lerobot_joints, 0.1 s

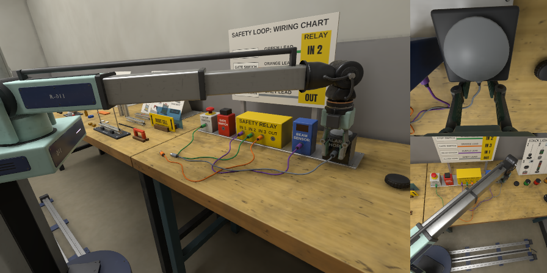R joints 17 89 254 240 0 -89 -51, 964 -276 53, 0 0 -100, 56 -83 0, 32. Torso joints 611. Base. Camera 487 -793 381, 17 92 -37, 97 -22 -10
{"j1.pos": 16.9, "j2.pos": 88.8, "j3.pos": 253.9, "j4.pos": 240.4, "j5.pos": 0.1, "j6.pos": -88.7, "j7.pos": -50.8, "grip.pos": 34, "t1.pos": 611.2, "forward.pos": 0.0, "left.pos": 0.0, "turn_left.pos": 0.0}

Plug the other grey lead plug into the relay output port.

{"j1.pos": 17.6, "j2.pos": 90.2, "j3.pos": 248.9, "j4.pos": 235.5, "j5.pos": 0.2, "j6.pos": -90.1, "j7.pos": -51.5, "grip.pos": 34, "t1.pos": 611.3, "forward.pos": 0.0, "left.pos": 0.0, "turn_left.pos": 0.0}
